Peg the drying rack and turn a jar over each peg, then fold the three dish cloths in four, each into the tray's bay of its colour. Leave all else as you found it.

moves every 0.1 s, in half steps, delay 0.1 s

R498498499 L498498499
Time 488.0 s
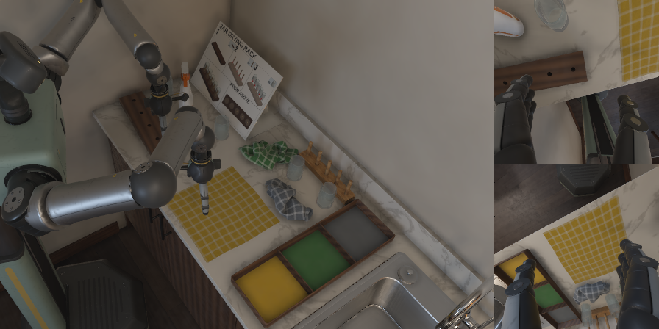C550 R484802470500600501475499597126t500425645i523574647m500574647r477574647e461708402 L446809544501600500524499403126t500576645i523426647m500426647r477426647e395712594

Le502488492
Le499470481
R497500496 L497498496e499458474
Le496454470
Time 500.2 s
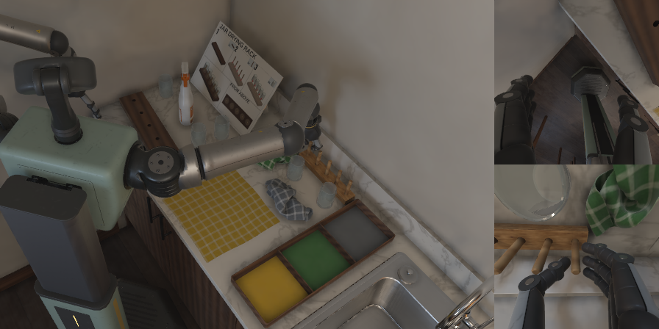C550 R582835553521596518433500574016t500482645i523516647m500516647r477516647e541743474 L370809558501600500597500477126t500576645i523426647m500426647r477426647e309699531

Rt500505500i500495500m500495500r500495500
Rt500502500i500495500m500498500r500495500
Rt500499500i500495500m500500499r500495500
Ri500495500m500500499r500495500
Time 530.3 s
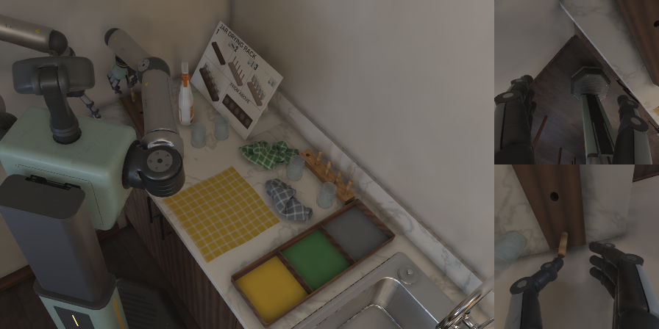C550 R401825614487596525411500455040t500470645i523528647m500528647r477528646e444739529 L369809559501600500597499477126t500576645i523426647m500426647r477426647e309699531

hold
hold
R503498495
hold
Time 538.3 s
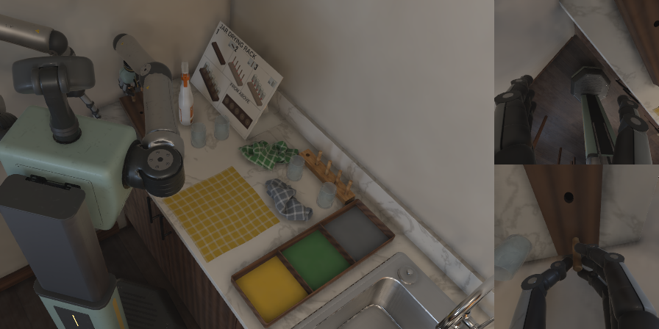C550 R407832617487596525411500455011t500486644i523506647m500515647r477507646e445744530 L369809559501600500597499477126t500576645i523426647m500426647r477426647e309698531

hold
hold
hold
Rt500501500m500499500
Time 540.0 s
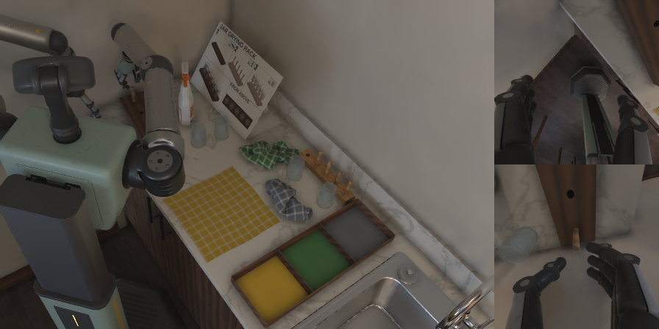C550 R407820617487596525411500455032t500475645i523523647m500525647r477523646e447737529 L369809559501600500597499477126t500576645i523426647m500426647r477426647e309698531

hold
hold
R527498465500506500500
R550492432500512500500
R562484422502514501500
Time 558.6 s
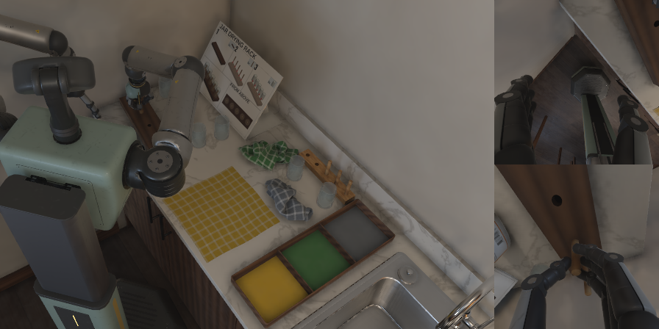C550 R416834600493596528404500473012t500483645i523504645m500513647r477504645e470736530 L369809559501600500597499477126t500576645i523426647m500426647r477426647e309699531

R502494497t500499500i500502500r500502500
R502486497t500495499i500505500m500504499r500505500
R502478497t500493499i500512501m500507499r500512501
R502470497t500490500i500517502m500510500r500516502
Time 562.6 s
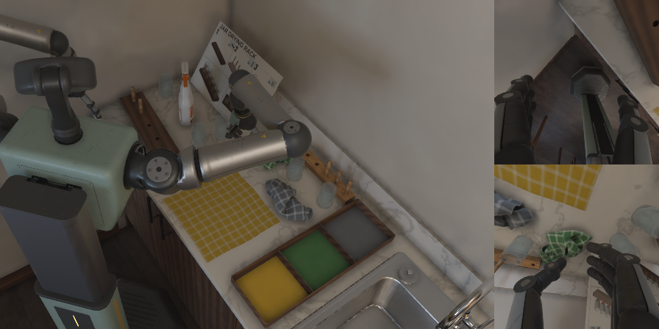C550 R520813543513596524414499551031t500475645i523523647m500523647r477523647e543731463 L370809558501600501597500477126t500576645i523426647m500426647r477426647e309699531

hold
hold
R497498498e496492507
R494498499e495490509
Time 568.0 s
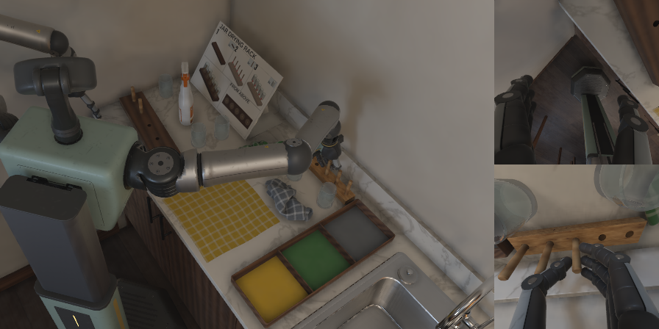C550 R599835531523596515446500584011t500485645i523512647m500513647r477512647e546745459 L370809558501600500597500477126t500576645i523426647m500426647r477426647e309699531

Rt500499500i500495500m500500499r500494500
Ri500494500r500494500
Rt500504499i500499499m500495498r500499499
R498498499t500508498i500499499m500494499r500500499
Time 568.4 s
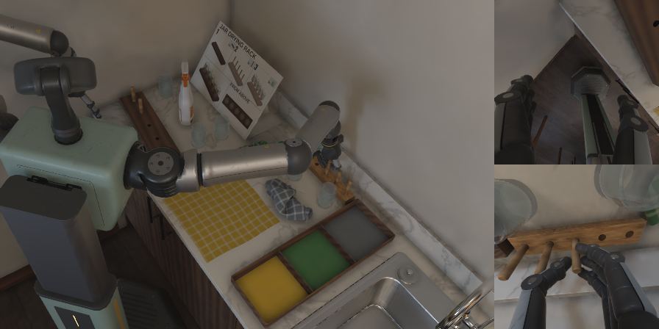C550 R599835530523596515446500584012t500484645i523506647m500514647r477506647e546745459 L370809558501600500597500477126t500576645i523426647m500426647r477426647e309699531

Rt500507498
hold
Rm500493498
Rm500492497
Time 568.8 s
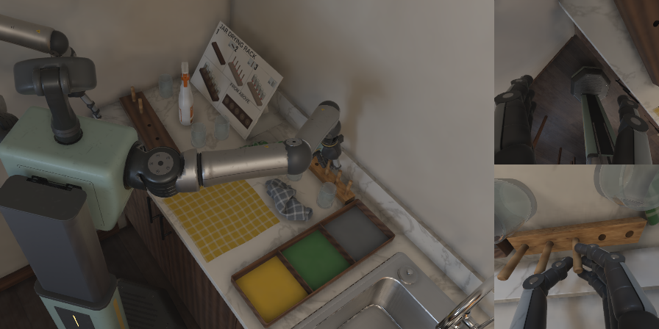C550 R599835531523596515446500584009t500487645i523506646m500514648r477507646e546745459 L369809558501600500597500477126t500576645i523426647m500426647r477426647e309699531

Rr500499499
hold
Rt500505498
R497494498
R497490498i500499499
R497486498
R497480496
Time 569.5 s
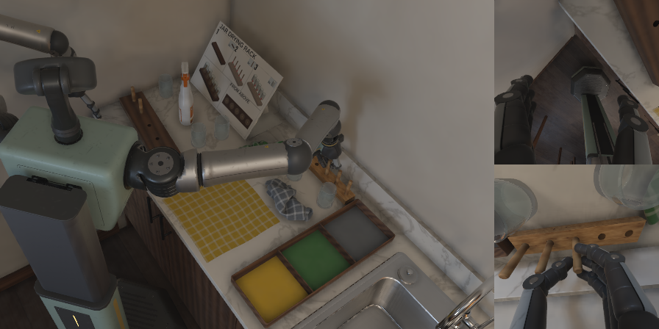C550 R599834531523596515446500584009t500487645i523506646m500514648r477505645e546745459 L370809558501600500597500477126t500576645i523426647m500426647r477426647e309699531

R497472496t500506497
R498464499m500492497
R497448498
R493424496t500506498m500491497
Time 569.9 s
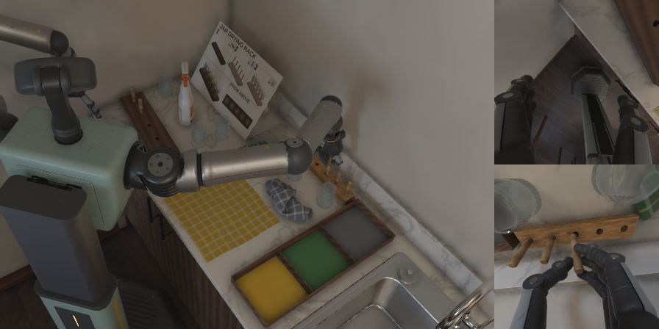C550 R599828530523596515446500584009t500487644i523505645m500514648r477505645e546743458 L370809558501600500597500477126t500576645i523426647m500426647r477426647e309699531

R480414495501498498500
R457420499498494499500r500499500
R435444505498490499500t500507498i500499500m500490497
R419472509500488500500
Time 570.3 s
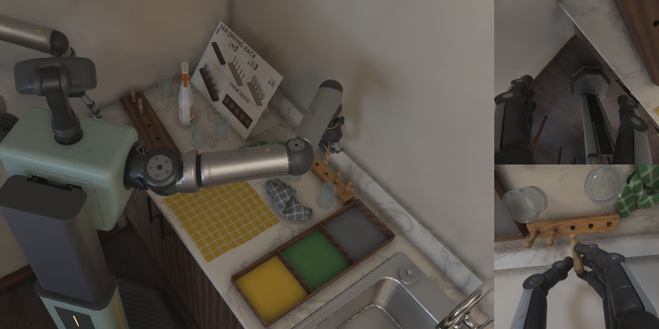C550 R591811531523596516442500582009t500488644i523505645m500514648r477505645e546739453 L369809558501600500597500477126t500576645i523426647m500426647r477426647e309699531

R408488513500486500500
R408496513500486500500m500489496r500499500e499494493
R405498513499484502500
R405496513499484502500
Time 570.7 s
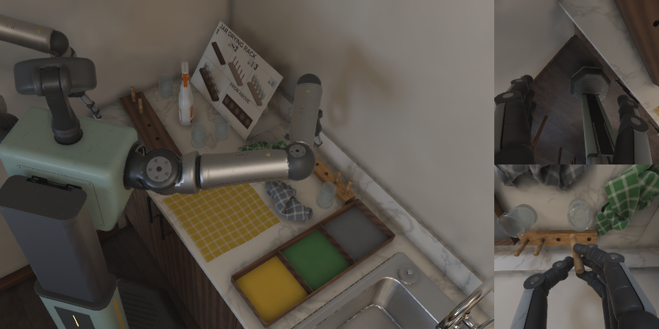C550 R573810534521596518435500576009t500488645i523504645m500514648r477504645e546739450 L370809558501600500597500477126t500576645i523426647m500426647r477426647e309699531

R406496512500484500500
R408496513500484500500
R408496513499484502500
R408498513499486502500e496484523
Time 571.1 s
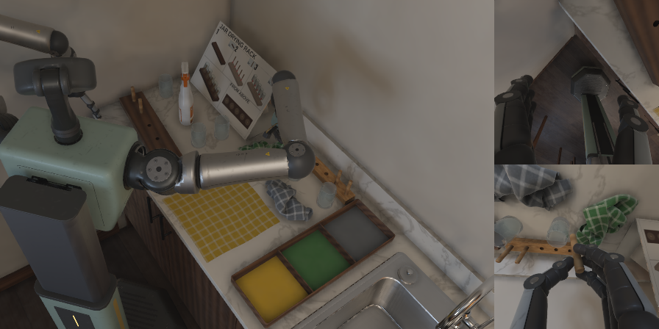C550 R553809537519596521426500567009t500488645i523504645m500514648r477504645e546739451 L369809558501600500597500477126t500576645i523426647m500426647r477426647e309699531

R408496513499486502500e494474527
R408496513500484500500i500499500m500488496e492470530
R407496514500484500500
R405496513499484502500
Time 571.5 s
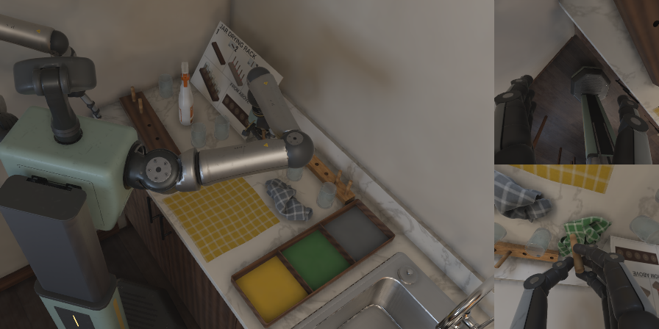C550 R533809541517596522419501558009t500488645i523504645m500514648r477504645e545734456 L369809559501600500597500477126t500576645i523426647m500426647r477426647e309699531

R408498513499482502500e484464541
R409498515500480500500e482462545
R409498515500480500500e481472551
R409502515499478502500e477474553
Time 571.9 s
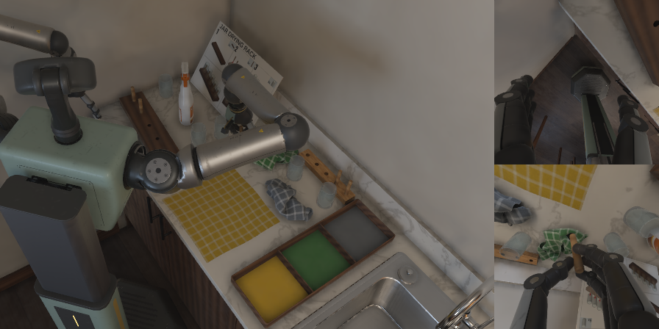C550 R511809545513596524411501545009t500488645i523503645m500514648r477504645e540726468 L369808558501600501597500477126t500576645i523426647m500426647r477426647e309699531

R410502518499476502500
R411500519500476500500
R409500520502476501500
R410500518502476501500
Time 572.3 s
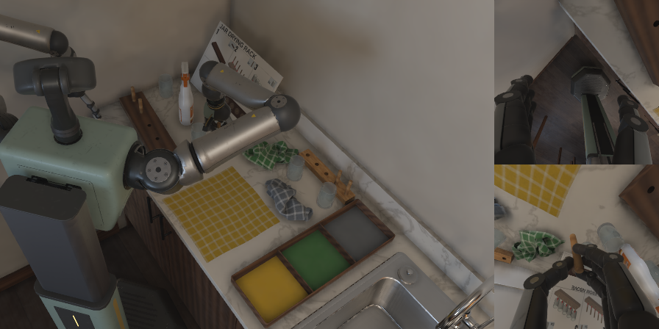C550 R493809549509596526405501530009t500488645i523503645m500514648r477504645e536722477 L369809559501600500597500477126t500576645i523426647m500426647r477426647e309699531

R411500516499476502500e462484559
R412502517499478502500e458482559
R411502519500478500500e451486562
R411502519500476500500e451490559
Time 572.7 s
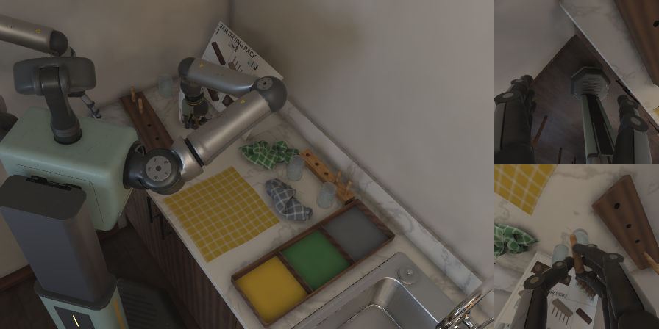C550 R474810553504596527401500514009t500488645i523503645m500514648r477504645e527719490 L369809559501600501597500477126t500576645i523426647m500426647r477426647e309699531

R411502523502476501500e447492557
R415502528502478501500
R418506536500480500500m500487495
R424510545500482500500
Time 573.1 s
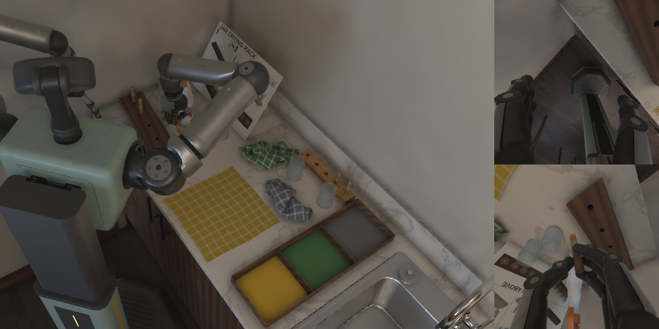C550 R454810559499596528400500496009t500488645i523503645m500514648r477504645e515716502 L369809559501600501597499477126t500576645i523426647m500426647r477426647e309699531

R428514551501484503500
R432514556501486503500e436512549
R435518558500486500500e432512547
R436524556503486499500e434520543
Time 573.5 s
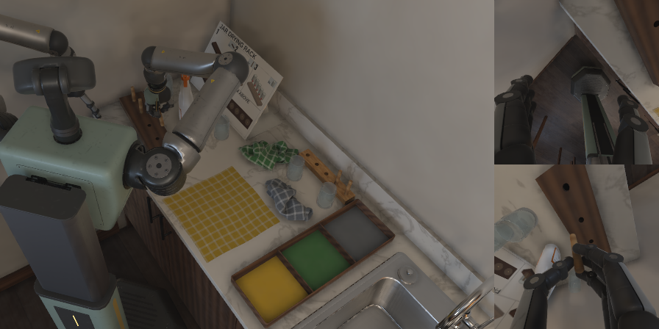C550 R436814573495596527401500483009t500488645i523503645m500514648r477504645e497719517 L369809559501600501597499477126t500576645i523426647m500426647r477426647e309699531

R447534546502488501500e444530538
R462538536502492501500e456530530
R478538522
R489532512
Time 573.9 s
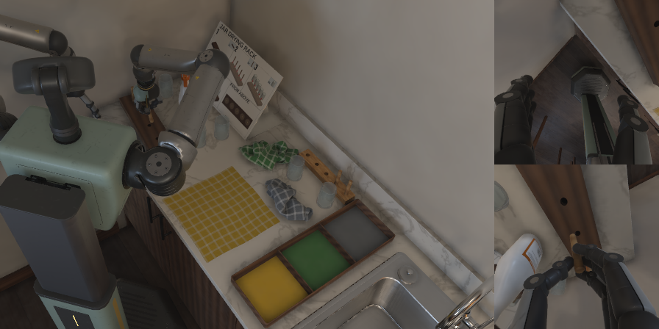C550 R427822581494596527403500477009t500488645i523503645m500514648r477504645e488723522 L369809559501600500597499477126t500576645i523426647m500426647r477426647e309699531

R498520503
R500508500
hold
R502498497
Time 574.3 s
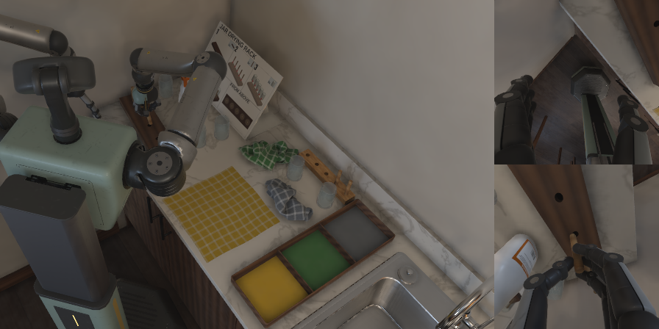C550 R426826583494596527403500477009t500488645i523503645m500514648r477504645e486727524 L369809559501600500597499477126t500576645i523426647m500426647r477426647e309699531

hold
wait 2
R505500496
hold
hold
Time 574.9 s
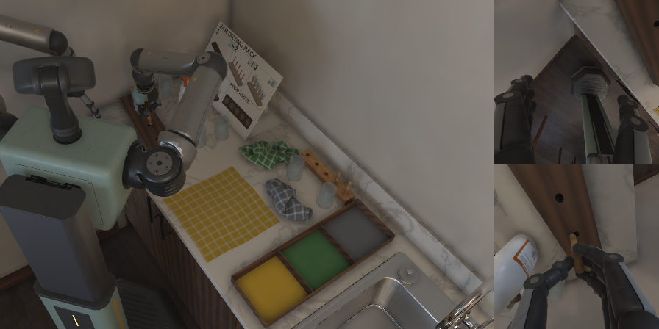C550 R427826583494596527403500477009t500488645i523503645m500514648r477504645e486727524 L369809559501600500597499477126t500576645i523426647m500426647r477426647e309699531

hold
R503500499499500506500
R503502499498500512500
R505504498497498517500
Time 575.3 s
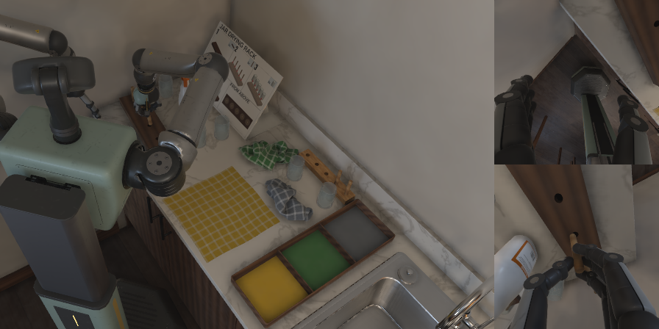C550 R427827583490596526403496477009t500488645i523503645m500514648r477504645e489728523 L369809559501600500597499477126t500576645i523426647m500426647r477426647e309699531

R505504498498498515500
R503504499500500509500
R499502497
R499502497
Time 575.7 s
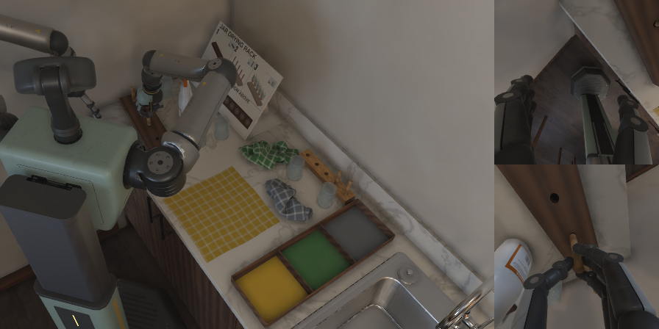C550 R427828583482595525403488477009t500488645i523503645m500514648r477504645e494731522 L369809559501600500597499477126t500576645i523426647m500426647r477426647e309699531

R501504498
R501506498
R502506497
R502508497t500505498m500486494
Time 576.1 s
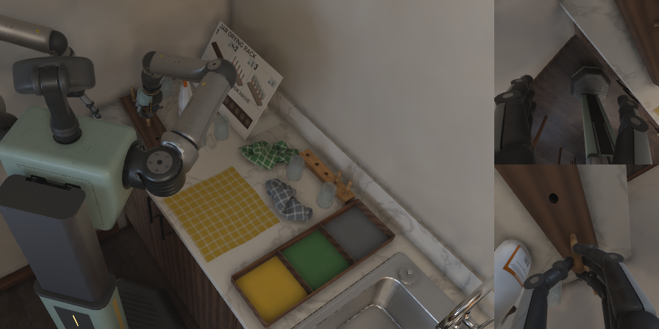C550 R427829583482595525403488477009t500488645i523503645m500514648r477504645e494732522 L369809559501600500597499477126t500576645i523426647m500426647r477426647e309699531

R501512498
R501512498
R501510498
R502510497
